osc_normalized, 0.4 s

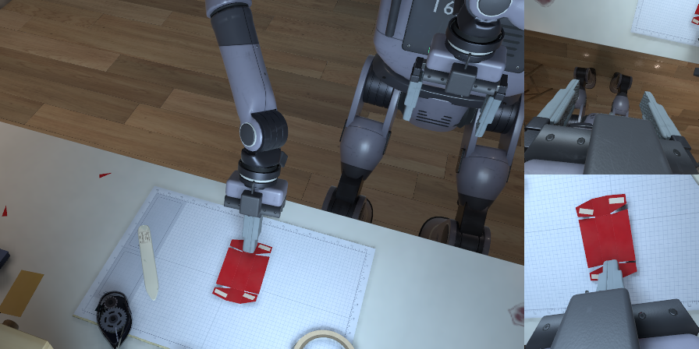R 558 -271 20, 41 3 -91, 8 -100 0, 0. L 403 -19 260, 0 0 -100, 0 -100 0, 94. Camera 1044 -86 795, -62 -21 -75, -33 94 1

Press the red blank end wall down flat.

[-0.063, 0.011, 0.426, -0.005, 0.002, -0.001, 0.15, 0.000, 0.000, 0.000, 0.000, 0.000, 0.000, -1.00]
